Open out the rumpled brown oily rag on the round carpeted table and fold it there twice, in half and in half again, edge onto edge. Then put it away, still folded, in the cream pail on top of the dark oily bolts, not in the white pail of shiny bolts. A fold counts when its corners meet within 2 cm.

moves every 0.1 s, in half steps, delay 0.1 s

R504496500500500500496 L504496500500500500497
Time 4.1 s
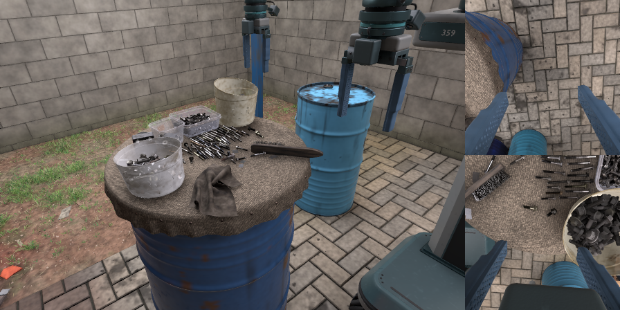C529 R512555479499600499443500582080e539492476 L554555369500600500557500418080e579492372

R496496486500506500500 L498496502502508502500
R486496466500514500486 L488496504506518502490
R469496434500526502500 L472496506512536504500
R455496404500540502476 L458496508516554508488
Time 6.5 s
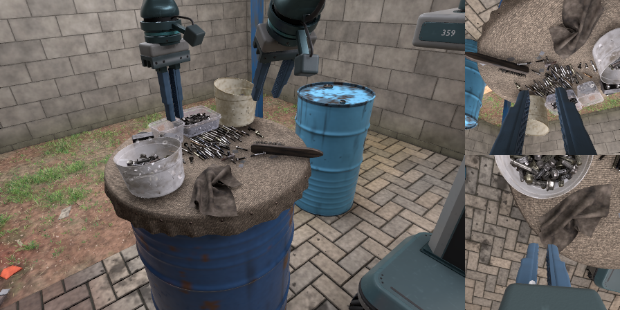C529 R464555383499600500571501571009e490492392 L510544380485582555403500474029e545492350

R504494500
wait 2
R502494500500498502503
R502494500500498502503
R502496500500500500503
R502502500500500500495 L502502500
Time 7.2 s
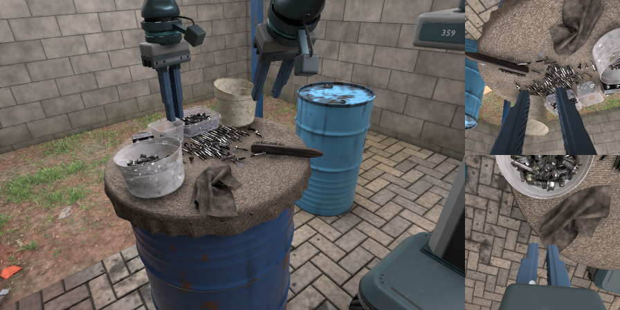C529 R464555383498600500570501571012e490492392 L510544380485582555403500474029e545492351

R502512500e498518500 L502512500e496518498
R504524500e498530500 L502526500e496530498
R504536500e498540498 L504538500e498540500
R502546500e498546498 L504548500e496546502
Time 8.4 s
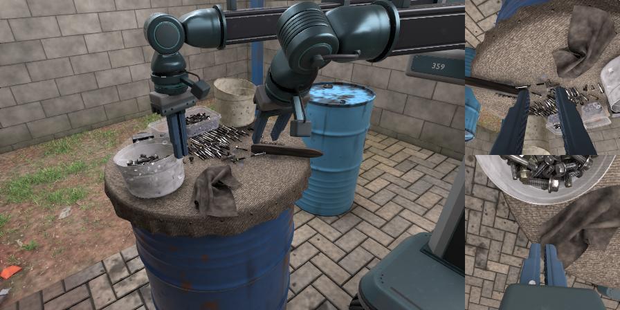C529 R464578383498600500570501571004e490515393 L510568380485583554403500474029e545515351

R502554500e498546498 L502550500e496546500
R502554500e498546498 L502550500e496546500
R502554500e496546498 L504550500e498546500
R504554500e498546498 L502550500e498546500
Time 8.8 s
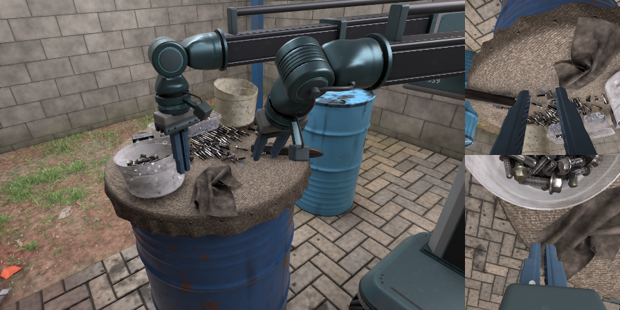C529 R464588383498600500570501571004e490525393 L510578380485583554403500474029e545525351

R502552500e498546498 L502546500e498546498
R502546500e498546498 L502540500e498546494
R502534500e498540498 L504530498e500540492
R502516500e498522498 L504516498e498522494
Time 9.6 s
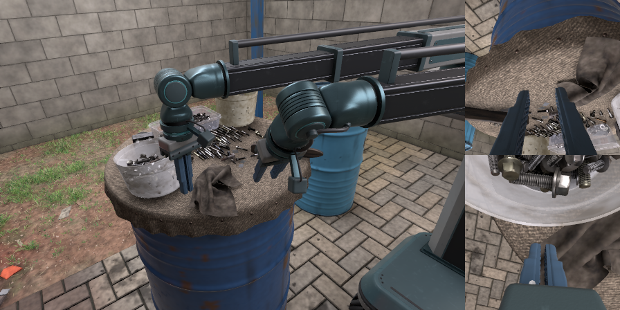C529 R464601383498600500570501571004e490538393 L511590380485582555403500474029e545538350

hold
R504494496
R504494492
R504494488
R504494490
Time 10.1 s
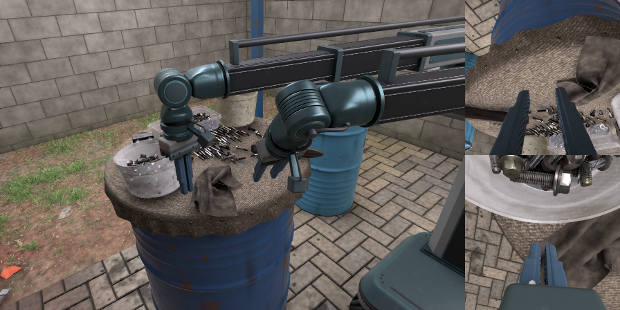C529 R464601383498600500570501571004e490538392 L510590380485582555403500474029e545538351

R504494494
hold
hold
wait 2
R502500500 L502500500
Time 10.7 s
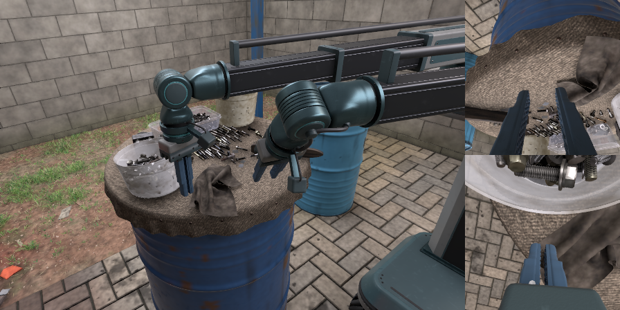C529 R465601381498600500570501571004e490538391 L510590380485582555403500474029e545538351

R502512500e500518500 L502514500e498518498
R502528500e500534500 L502530498e498534498
R502538500e500542500 L502540500e498542498
R502536500e500540500 L502536500e498540498
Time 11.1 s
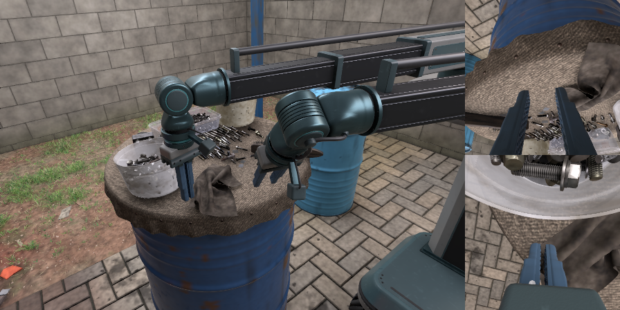C529 R465606381498600500570501571004e490542391 L510595380485582555403500474029e545542351

R502520500e500526500 L504520500e498526498
L504504500
hold
hold
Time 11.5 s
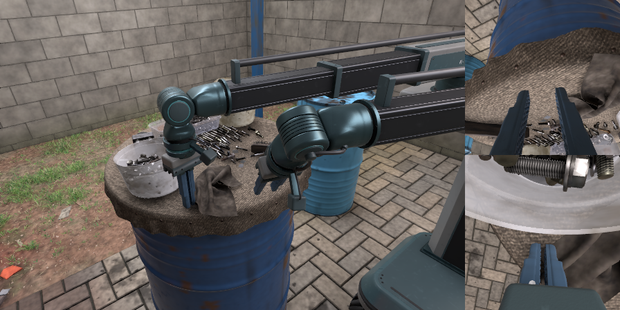C529 R465610381498600500570501571004e490547391 L511599380485582555403500474029e545547350

hold
R496496496498500504500
R488496492496500508500
R478496484496500512497
R474494480494500514500
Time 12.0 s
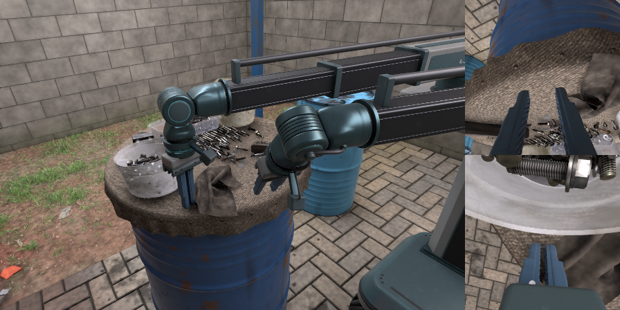C529 R464610381497600499570503571005e491547391 L511599380485582555403500474029e545547351

R476494482494500514500
R482494488494500510500
R492494492492500506507
R498492496486500504500
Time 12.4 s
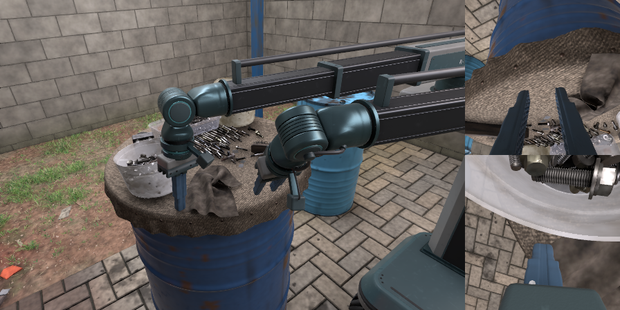C529 R459610378489599496570511571000e491547390 L511599380485582555403500474029e545547351

R500488498478500514500
R502478500474500524500
R506468502472498530500
R508460502472496532500
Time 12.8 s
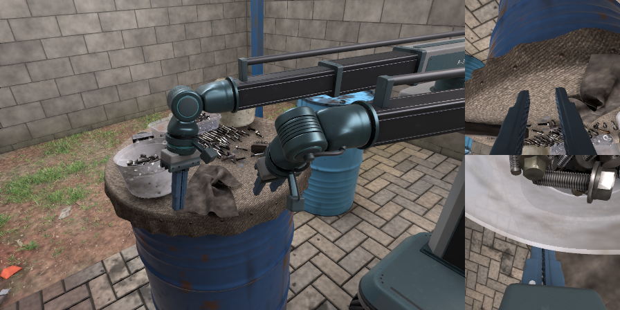C529 R459608377480596483568526568004e496547397 L510599380485582555403500474029e545547350

R518454512474492534500
R536452524478488534505
R562464541492478528500
R583482555508470522500
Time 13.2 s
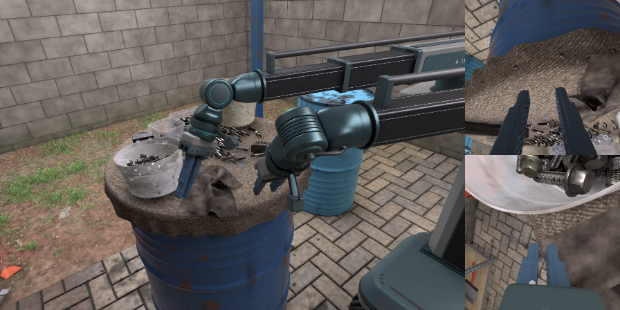C529 R462601380460584464555553564008e513547410 L511599380485582555403500474029e545547350

R591492563516464518500
R593496563518464514504
R589504561522466508500
R579512553524470502500
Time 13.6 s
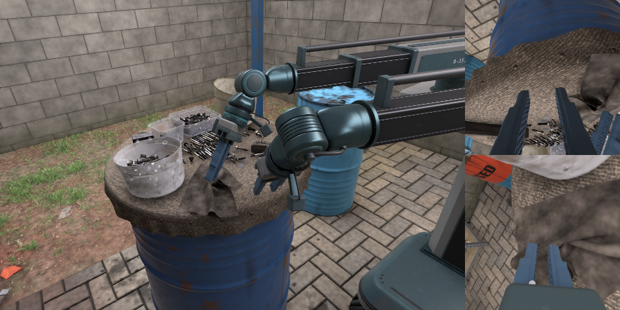C529 R480599392457582461530553579012e532547423 L511599380485582555403500474029e545547350

R552514535522480496500
R526512518514490494500
R510506506508498494500
R504500500
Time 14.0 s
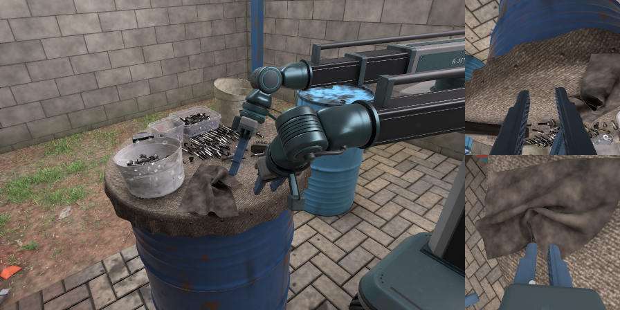C529 R491602401463587467518541589012e540547428 L511599380485582555403500474029e545547350

hold
hold
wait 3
R504494500
hold
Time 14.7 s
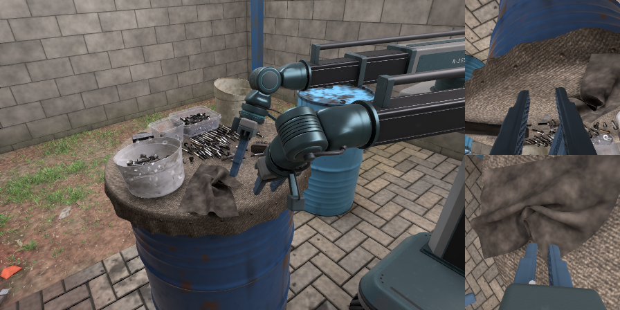C529 R491603401464588468519540590012e539547427 L511599380485582555403500474029e545547350

hold
hold
R502504500506500494500
R502512500514500486500
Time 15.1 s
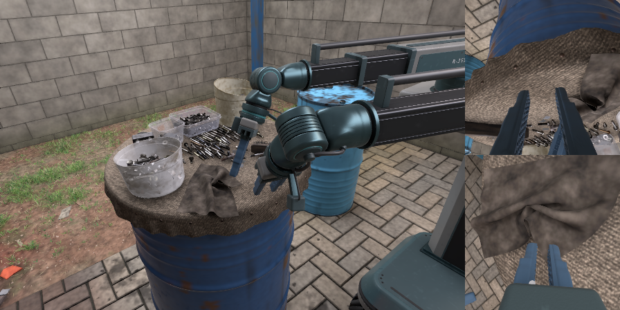C529 R492603401464588468519540590012e539547427 L511599380485582555403500474029e545547350

R502520500520500480500
R504520502522500476500
R504518504524500474500
R502514504524500474500
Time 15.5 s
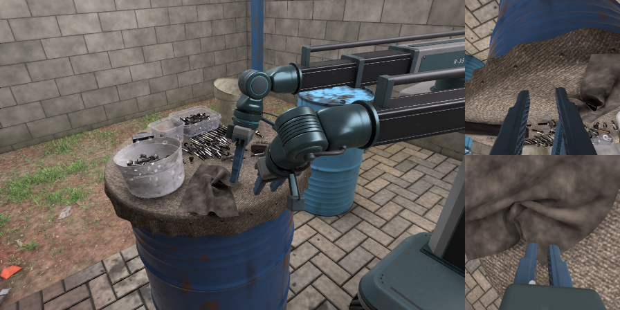C529 R492607401476595479523527594012e532547421 L511599380485582555403500474029e545547350

R502508500524500474500
R502504500522500476500
R502500500518500482500
R504498502512498488500
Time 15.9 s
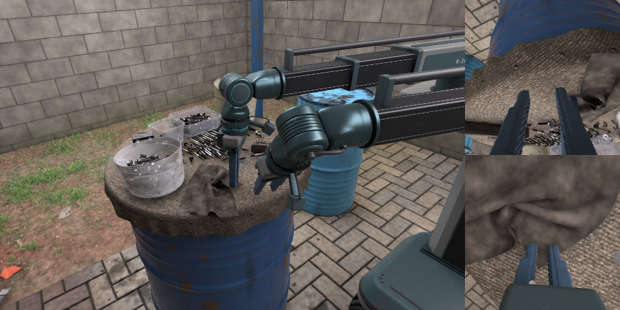C529 R492610401495600497526504597011e521547412 L511599380485582555403500474029e545547350

R508498508504488494500
R514496518500474498500
R522496532500458500497
R526496542502446500494
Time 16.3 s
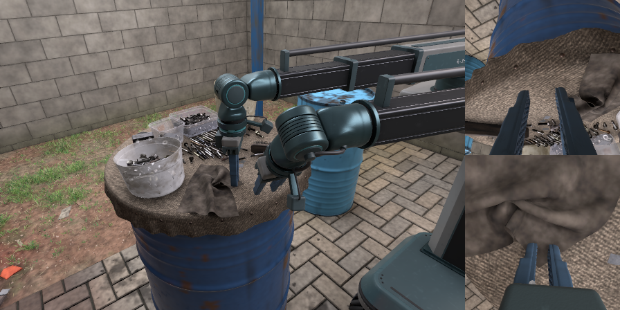C529 R493610403499600500514501599012e518547411 L511599380485582555403500474029e545547350

R528496546502442498494
R528496546500440498494
R528496546500440500509
R528496544500442500500
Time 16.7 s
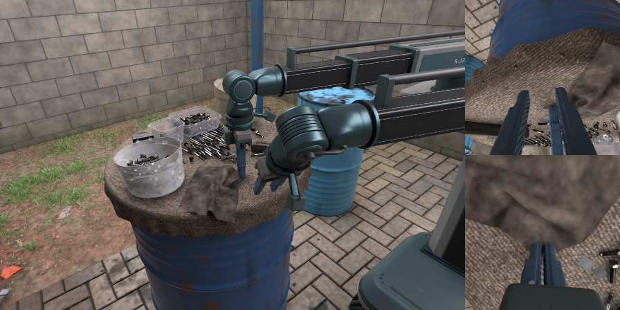C529 R498610411499600499472501596002e523547418 L511599380485582555403500474029e545547350

R522496536502454500500
R516496526500468500500
R510496516494484500500 L500498498
R506496510484494502500 L500500500498500500500
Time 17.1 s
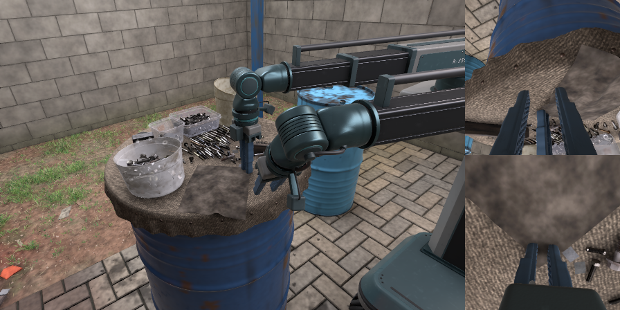C529 R501610417499600498446501584011e527547424 L511599380485582555403500474029e545547351

R504492506472498504500 L500502500496502500500
R504486504462500504500 L500504502494502500500
R504478502458500504500 L498504502494502500500
R504468500456498506503 L498502500492504502500
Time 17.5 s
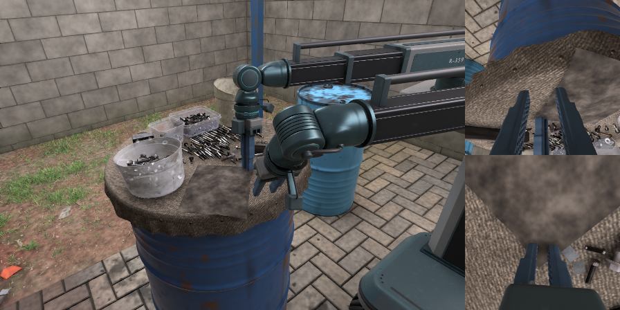C529 R501609418497597478445517582012e529547434 L510600380486584553403499475029e544547352

R506460498456488512500 L494502500492510506500
R506458496460476516507 L490502502492514510500
R510470496476458524500 L484500504492520514500
R512484494492444532504 L482498504492524518500
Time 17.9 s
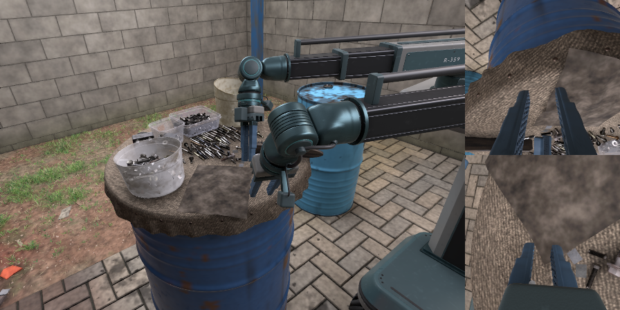C529 R502602417493587450433533567019e532547449 L508601380485586549402493483029e542547354

R516494492502438536500 L480496502492524518500
R516498492508438536504 L482498502490522518500
R514510494516442532500 L484508502484520510500
R512518496524450524500 L488516502478518504500
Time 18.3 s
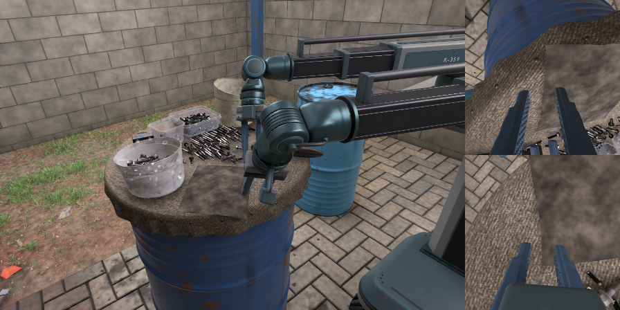C529 R505602416494586450406511532027e535547450 L504602381483587546402480500029e540547356

R508516498522468512500 L492516500478510500500
R504510498516484504500 L498510500484504498500
R502504500 L502504500
R502500500504500502500 L502498500496500498500
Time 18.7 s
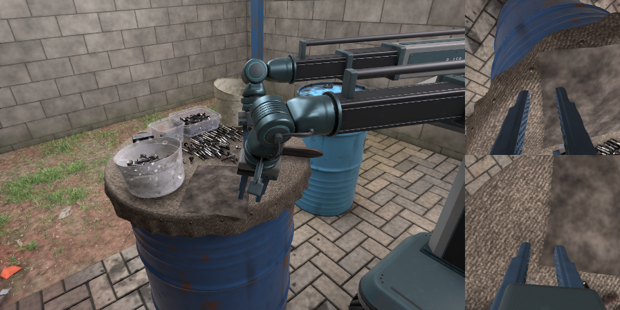C529 R506605415496592461401501512027e535547443 L502606381486593535402482509029e536547362

hold
R504494498500500500500 L504494500500500500500
hold
R502496500
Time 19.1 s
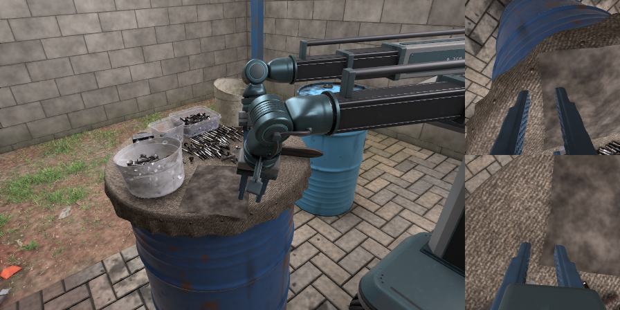C529 R506605415495592462401500512027e535547442 L502606381487593535402482510029e536547363

hold
hold
R502504500510502498500 L500504500492502498500
R502510498520502498500 L498510500482502494500
R500514498528502496500 L496514502474502490500
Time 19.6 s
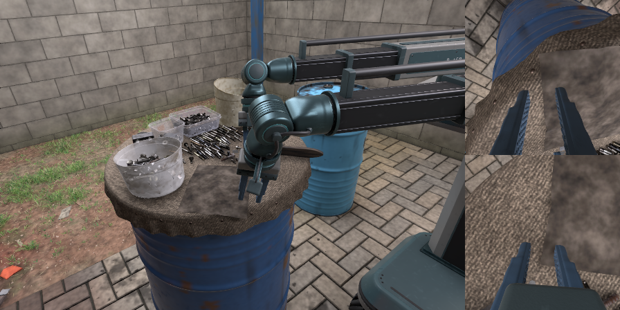C529 R506606416496593464401501513027e534547442 L502606381487594533402483510029e535547364

R500512500532504496500 L496514502468504488500
R500510500534504496500 L498510502466504488500
R502506500534502496500 L500506502468502488500
R502500500526500496500 L502500500476500490500
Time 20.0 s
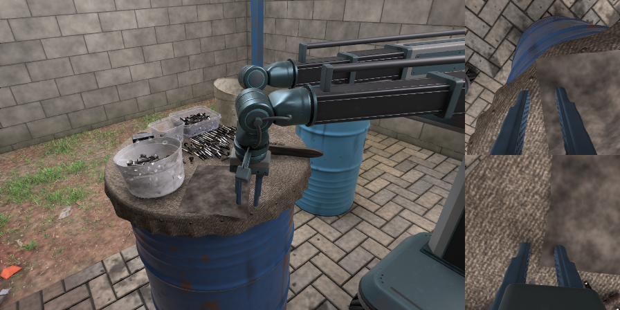C529 R505610415498599485401501515027e532547430 L501610382495599513401493515029e529547375

R502498500518500498495 L500498498484500494493
R500498500 L500498500
R498496500502500500490 L498496500498500500488
R496496502500500500500 L496496502
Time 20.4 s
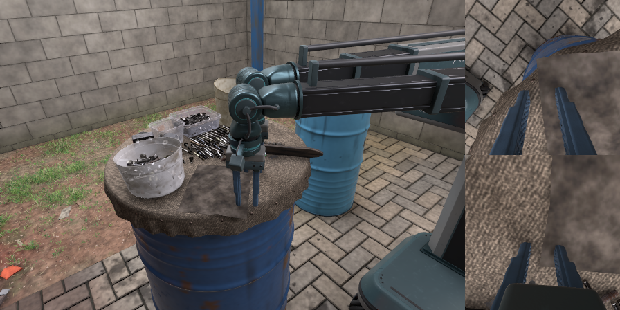C529 R505610415500600499401500515026e531547423 L501610382500600500401500516028e526547382

R498496502500500500495 L496496500500500500495
R496496502 L496496500
R496496500498500498496 L496496500500500500496
R494496500 L494496502500500502500
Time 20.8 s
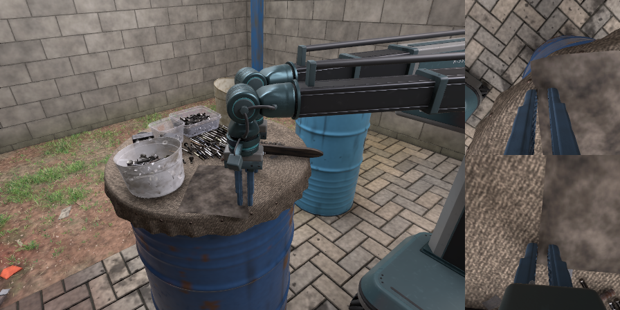C529 R504610415499600500401500515011e530547423 L500610382500600500401500516012e525547382

R496496500500500500497 L494496502500500504497
R494496502 L494496500
R494496500500500500504 L496496500500500502504
hold
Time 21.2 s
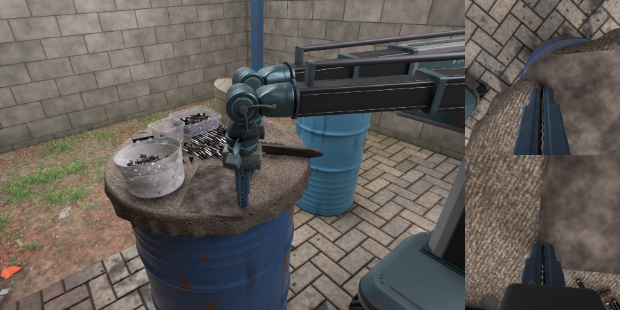C529 R503610416500600500401500516002e528547423 L498610382498600500401498516002e524547383

hold
hold
hold
hold
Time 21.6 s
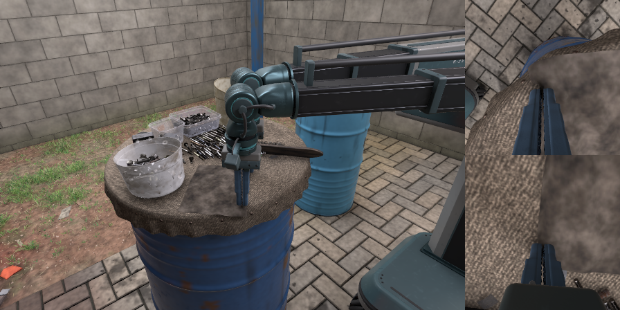C529 R502610416501600500401501516002e527547423 L498610382498600499401498516003e524547383

hold
R500496500500500512500 L500496500502500508500
R500494502502500522500 L500494500504500516500
R498490502504500534500 L500490500506500530500
R496482502506500542500 L498482500506500540500
R494472502506498548500 L496470500506500546500
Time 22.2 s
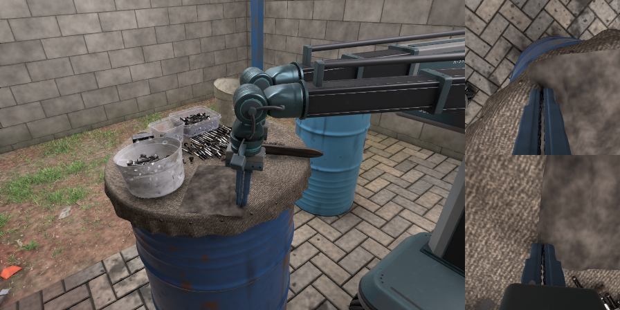C529 R502610416487599501402487516002e535547422 L497610382487599502402487516003e531547381

R486462502506498548500 L486462502506500548500
R470456504506500546500 L470456502506500548500
R454452504506500544500 L454450504506500544500
R436458507504500534500 L436458507506500534500
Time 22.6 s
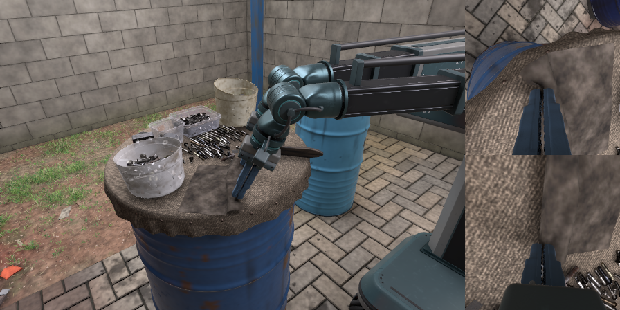C529 R498604416456589506412455514002e551547421 L494604383456589507412455514003e547547380

R424468511504500524500 L424468509504500522500
R420482511 L420482509502500512500
R428492509 L430490509
R448494507500500502500 L448494507
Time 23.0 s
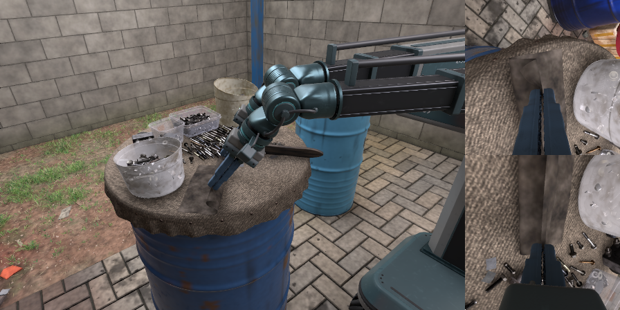C529 R483598418441580508421440512002e545547421 L479598385441580509421440513003e541547380

R470494506 L468496504
R490494502 L488494502
hold
hold
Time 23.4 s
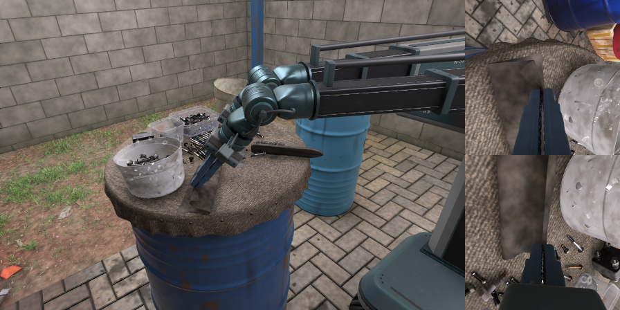C529 R475598419440580508421440512002e538547422 L470598386441580509421440513003e533547380

hold
R502496500
hold
R502502500 L504500500
R502514500e500520500 L504514500e500520502
R502530500e500534500 L502530500e500534502
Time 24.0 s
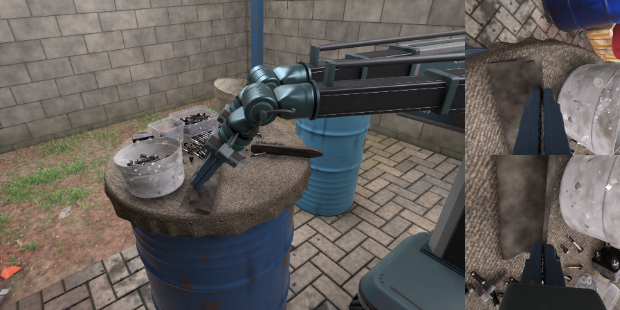C529 R475598419440580508421440512002e538547422 L471598386440580509421440513003e533547380

R502538500e500542500 L502538500e498542502
R502536500e500540500 L502534500e500540500
R504520500e500524500 L502518500e500524500
hold
